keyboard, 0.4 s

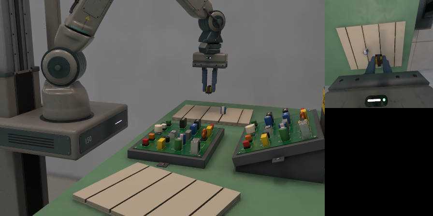R 162 229 1218, 0 100 1, -95 0 30, 19. Camera 327, 0 24 97, 100 -1 0

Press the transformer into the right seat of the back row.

> a16 r1 s89 x18
